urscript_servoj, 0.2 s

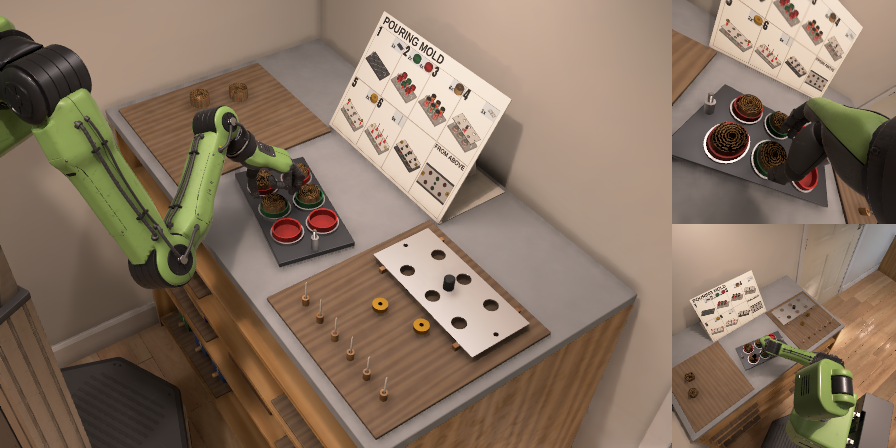R joints -6 30 125 -95 55, 413 -334 72, 0 0 -100, 70 -71 0, 58, tips 15 10 125, 23 83 125, 6 83 125, -10 40 66. Torso joints 788. Base. Camera -563 -1023 1120, 63 35 -69, 49 -87 1
servoj([-0.1048, 0.5185, 2.1802, -1.6503, 0.9597])
rq_move(100)
set_thumb([0.015, 0.010, 0.125])
set_index([0.023, 0.083, 0.125])
set_middle([0.006, 0.083, 0.125])
set_ring([-0.010, 0.040, 0.066])
set_torso([0.788])
set_base([0.000, 0.000, 0.0000])

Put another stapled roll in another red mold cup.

servoj([0.0033, 0.4768, 2.2253, -1.7738, 0.8668])
rq_move(91)
set_thumb([0.015, 0.007, 0.125])
set_index([0.023, 0.086, 0.125])
set_middle([0.006, 0.086, 0.125])
set_ring([-0.010, 0.040, 0.065])
set_base([0.000, 0.000, -0.0001])
